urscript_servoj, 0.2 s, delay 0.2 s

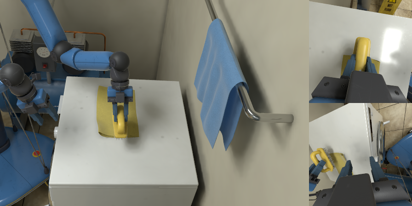R joints -23 11 119 10 -107 73, 487 -2 143, 29 30 -91, -64 -64 -42, 51. L joints 6 26 90 16 -98 -47, 647 215 117, 34 -24 -91, -71 -70 -7, 30. Torso joints 704. Camera 1271 -488 1109, -41 60 -69, 75 65 12
servoj([-0.4049, 0.1894, 2.0843, 0.1677, -1.8660, 1.2736]) # right
rq_move(116) # right
servoj([0.1077, 0.4599, 1.5794, 0.2856, -1.7035, -0.8232]) # left
rq_move(175) # left
set_torso([0.704])

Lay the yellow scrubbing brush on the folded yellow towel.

servoj([-0.4053, 0.1891, 2.0846, 0.1665, -1.8657, 1.2736]) # right
servoj([0.2782, 0.3021, 1.8297, 0.3469, -1.8428, -0.9373]) # left
rq_move(255) # left
